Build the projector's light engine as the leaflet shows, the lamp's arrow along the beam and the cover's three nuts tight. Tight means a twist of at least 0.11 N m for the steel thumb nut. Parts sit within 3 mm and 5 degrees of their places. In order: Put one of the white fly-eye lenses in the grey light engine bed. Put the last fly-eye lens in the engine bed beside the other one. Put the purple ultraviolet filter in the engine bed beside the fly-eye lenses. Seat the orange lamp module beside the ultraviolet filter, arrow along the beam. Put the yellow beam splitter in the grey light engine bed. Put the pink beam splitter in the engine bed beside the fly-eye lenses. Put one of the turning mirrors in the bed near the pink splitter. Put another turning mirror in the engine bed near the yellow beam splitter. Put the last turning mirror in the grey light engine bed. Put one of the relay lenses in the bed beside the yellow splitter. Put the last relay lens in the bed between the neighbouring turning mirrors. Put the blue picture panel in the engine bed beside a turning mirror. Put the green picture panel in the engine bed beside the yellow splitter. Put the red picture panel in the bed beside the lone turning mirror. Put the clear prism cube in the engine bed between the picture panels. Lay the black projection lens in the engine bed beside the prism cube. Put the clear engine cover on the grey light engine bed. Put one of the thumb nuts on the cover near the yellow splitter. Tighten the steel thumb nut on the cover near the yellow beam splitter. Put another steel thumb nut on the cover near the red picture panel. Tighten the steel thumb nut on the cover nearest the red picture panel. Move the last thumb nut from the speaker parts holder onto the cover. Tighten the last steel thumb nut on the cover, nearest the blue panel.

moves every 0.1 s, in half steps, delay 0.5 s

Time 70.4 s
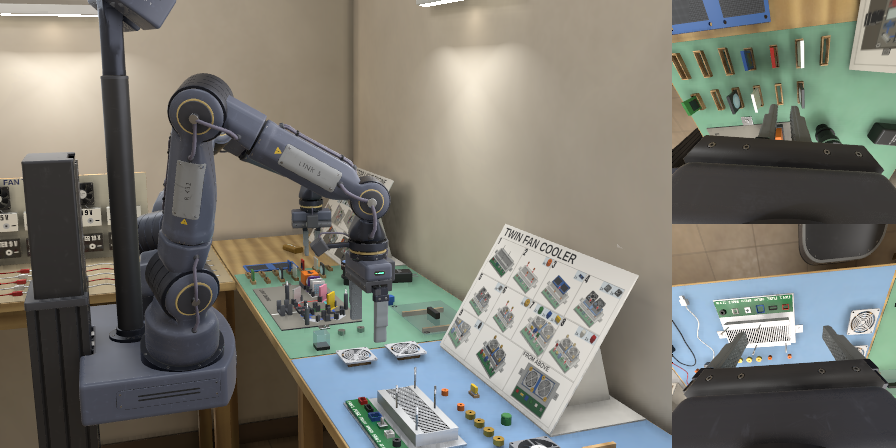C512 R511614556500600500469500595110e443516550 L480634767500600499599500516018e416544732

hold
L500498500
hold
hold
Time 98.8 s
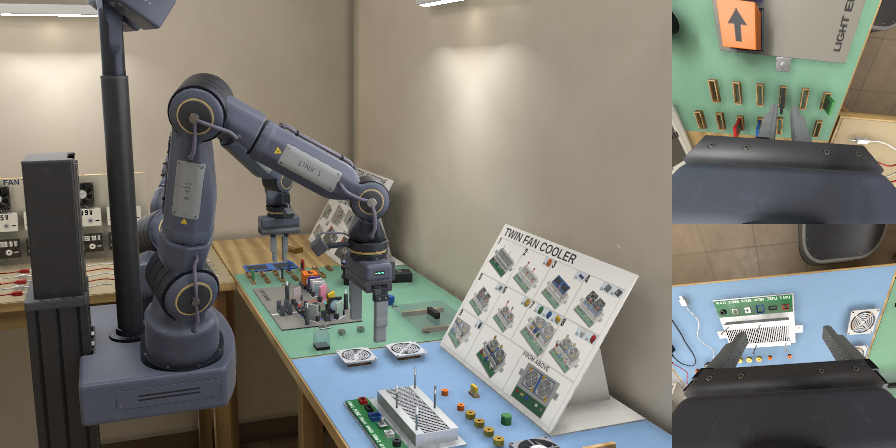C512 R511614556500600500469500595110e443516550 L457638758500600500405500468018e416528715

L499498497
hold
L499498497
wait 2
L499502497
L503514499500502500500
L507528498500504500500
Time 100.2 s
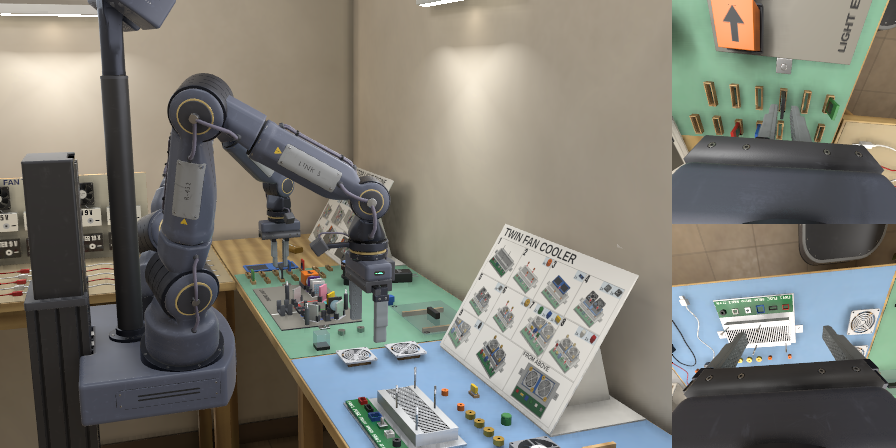C512 R511614556500600500469500595110e443516550 L458641757500600500405500470018e418529716

hold
L498496499
L498482499
L498464499
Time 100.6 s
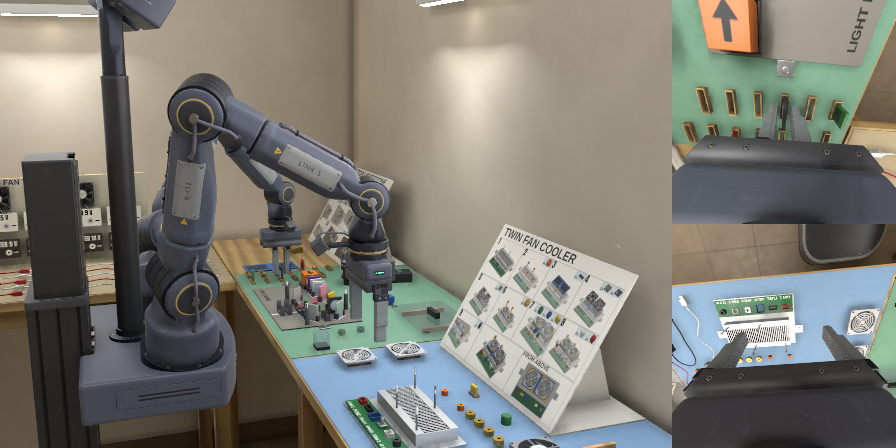C512 R511614556500600500469500595110e443516550 L458646757500600500405500470018e419532719

L499438497
L502420488
L517428455
L532454418
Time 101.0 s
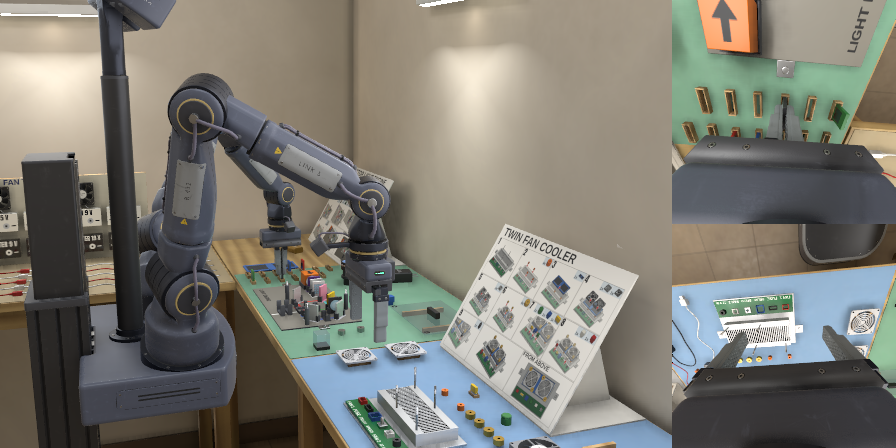C512 R511614556500600500469500595110e443516550 L458646757501600500405501470004e419531719

L544480393499500502500
L546494381
L546500381
L546500383
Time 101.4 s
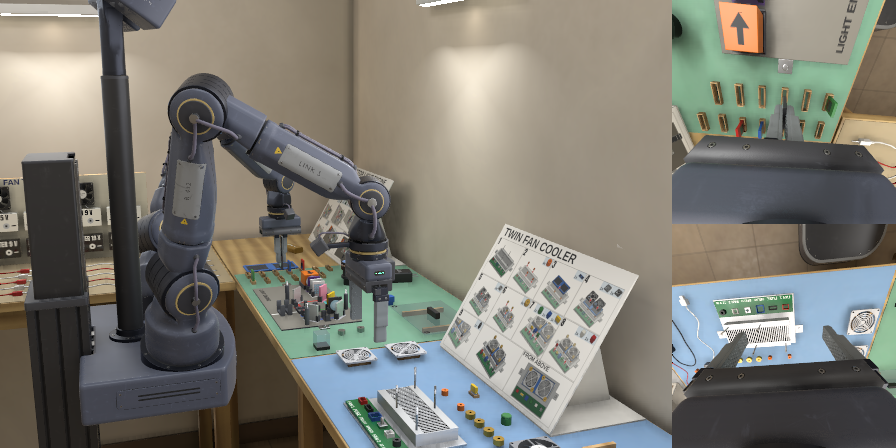C512 R511614556500600500469500595110e443516550 L459633756501600500405501470004e412525712

L549498379
L546498381
L546498381
L546500383
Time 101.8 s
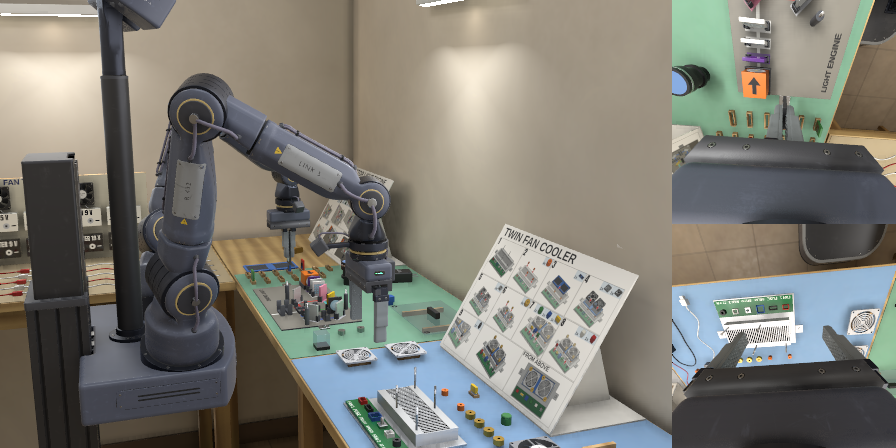C512 R511614556500600500469500595110e443516550 L466629737500600500405500470004e412522707

L549500379
L548500381e548506469
L544502388
L539508401
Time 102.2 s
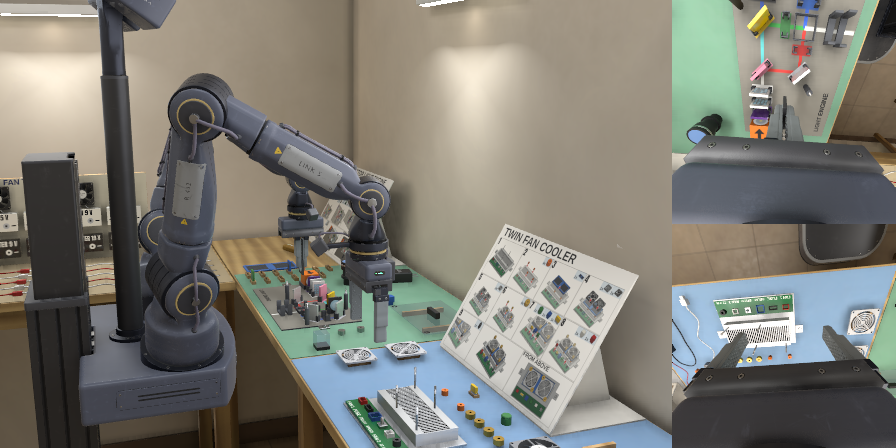C512 R511614556500600500469500595110e443516550 L477629709500600500405500470004e418520700

L527526433
L513546464
L502550488
L499540497
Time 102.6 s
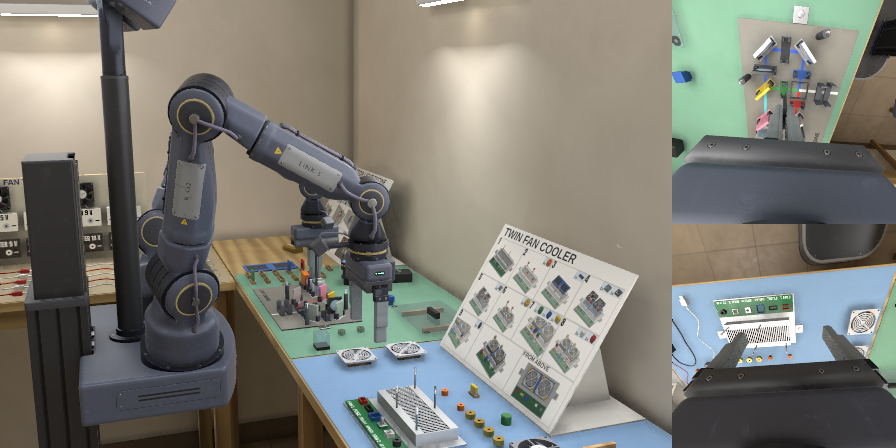C512 R511614556500600500469500595110e443516550 L485629688500600500405500470004e425521694

L497522501
hold
hold
hold
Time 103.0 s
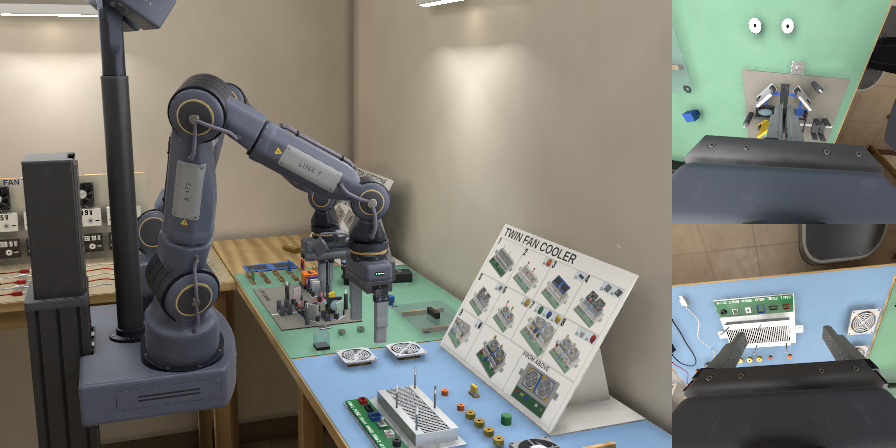C512 R511614556500600500469500595110e443516550 L491634673500600500405500470004e435524688

hold
hold
L499498504
hold
